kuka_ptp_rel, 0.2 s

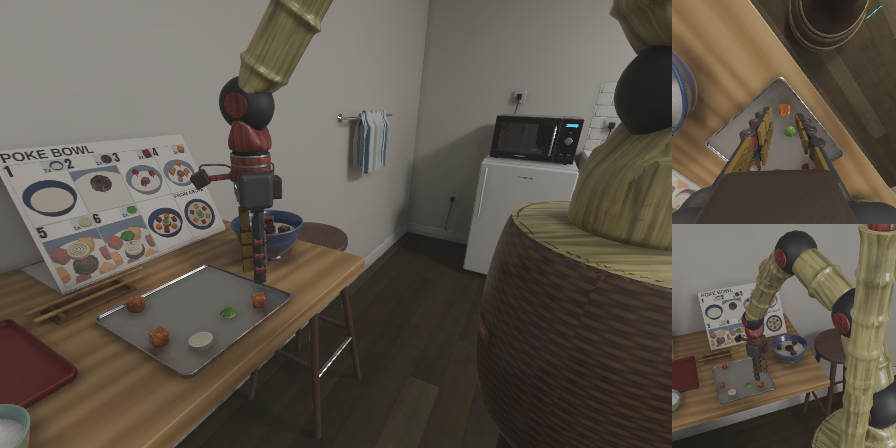R joints 4 24 34 89 0 33 147, 601 -35 948, 1 0 -100, -50 87 -1, 37. Torso joints 330. Base. Camera 391 498 1242, 12 -93 -35, -99 -13 2

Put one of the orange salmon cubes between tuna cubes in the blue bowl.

PTP_REL {A1 -0.11, A2 0.84, A3 0.22, A4 -0.36, A5 0.18, A6 -0.26, A7 0.28}
